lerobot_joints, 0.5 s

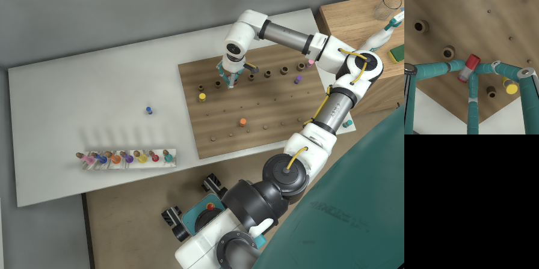R joints 75 80 -82 105 -95 83 123, 429 -405 110, 0 1 -100, 15 99 1, 11, tips 0 -17 199, 6 7 198, -6 7 197. Torso joints 384. Base. Camera 91 1 1212, 20 -16 -97, -62 -79 0
{"j1.pos": 75.1, "j2.pos": 80.5, "j3.pos": -82.0, "j4.pos": 104.6, "j5.pos": -94.7, "j6.pos": 82.9, "j7.pos": 123.2, "grip.pos": 6, "thumb_x.pos": 0.0, "thumb_y.pos": -17.5, "thumb_z.pos": 198.9, "index_x.pos": 5.8, "index_y.pos": 7.3, "index_z.pos": 197.8, "middle_x.pos": -6.4, "middle_y.pos": 6.6, "middle_z.pos": 197.2, "t1.pos": 383.7, "forward.pos": 0.0, "left.pos": 0.0, "turn_left.pos": 0.0}

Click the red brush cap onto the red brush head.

{"j1.pos": 81.6, "j2.pos": 77.0, "j3.pos": -83.1, "j4.pos": 106.9, "j5.pos": -92.8, "j6.pos": 88.2, "j7.pos": 108.8, "grip.pos": 0, "thumb_x.pos": 0.0, "thumb_y.pos": -8.4, "thumb_z.pos": 196.0, "index_x.pos": 1.1, "index_y.pos": 0.3, "index_z.pos": 195.5, "middle_x.pos": -2.9, "middle_y.pos": 1.9, "middle_z.pos": 195.4, "t1.pos": 382.0, "forward.pos": 0.0, "left.pos": -0.1, "turn_left.pos": 0.0}
